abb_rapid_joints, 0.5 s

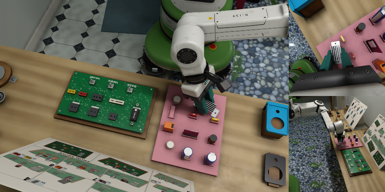R joints -48 83 115 131 123 98 -152, 754 18 813, 18 38 -91, 90 -44 -1, 28. Torso joints 355. Camera 1109 -104 1499, -46 -8 -89, -15 99 -1
MoveAbsJ [-47.6,83.4,115.0,131.0,123.4,98.2,-152.0], vmax, fine, tool0;
g_MoveTo 27.8;
Set_torso [354.8];

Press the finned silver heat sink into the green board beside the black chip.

MoveAbsJ [-47.7,84.2,113.5,131.9,121.9,99.0,-152.0], vmax, fine, tool0;
g_MoveTo 0.0;
